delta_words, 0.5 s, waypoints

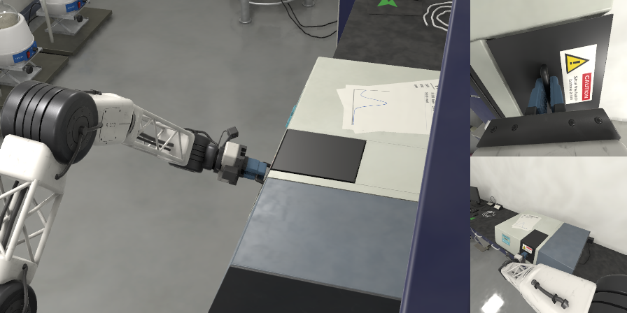R 20 1199 1473, 95 27 -14, 26 -96 -8, 10. Camera 2185, -2 61 79, 100 4 0

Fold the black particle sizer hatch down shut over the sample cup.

R left 5 up 1 away 1 tipaway 0 open 24
